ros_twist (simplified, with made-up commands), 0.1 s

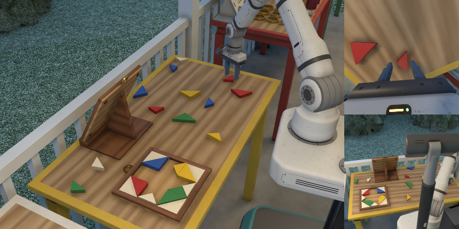R 434 -401 36, 0 0 -100, 85 -53 0, 50. Base. Camera 142 1140 960, 29 -75 -60, -94 -35 -1

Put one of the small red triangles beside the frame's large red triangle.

twist: {linear: {x: 0.001, y: -0.001, z: -0.039}, angular: {x: 0.00, y: 0.00, z: 0.00}}
gripper: {position: 0.042}
cmd_vel: {linear: {x: 0.000, y: 0.000}, angular: {z: 0.00}}
